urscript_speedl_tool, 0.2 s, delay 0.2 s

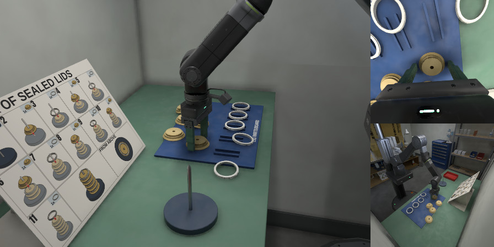R 21 439 787, 0 100 0, -45 0 -89, 80. Base. Camera 1226, -2 44 90, 100 4 0

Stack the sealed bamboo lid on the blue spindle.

speedl(in_tool([0.022, -0.055, -0.085, 0.00, 0.00, 0.15]), a=5)
rq_move(69)
set_base([0.000, 0.000, 0.00])
